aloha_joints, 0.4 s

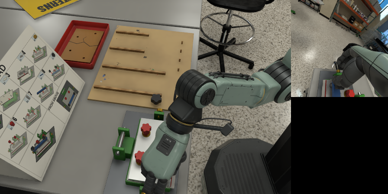R joints -24 23 96 15 -85 -22, 607 317 1041, 0 0 -100, 64 76 0, 44, tips 23 25 148, 31 88 150, 8 88 150, -13 48 80. Torso joints 784. Base. Camera 669 587 1705, -3 -64 -77, -100 4 0
[-0.423, 0.398, 1.677, 0.267, -1.484, -0.387, 0.38, 0.023, 0.025, 0.148, 0.031, 0.088, 0.150, 0.008, 0.088, 0.150, -0.013, 0.048, 0.080, 0.784, 0.000, 0.000, 0.000]

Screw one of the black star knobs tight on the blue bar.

[-0.425, 0.423, 1.636, 0.267, -1.465, -0.391, 0.35, 0.015, 0.029, 0.148, 0.031, 0.088, 0.150, 0.008, 0.088, 0.150, -0.013, 0.049, 0.079, 0.784, 0.000, 0.000, 0.000]
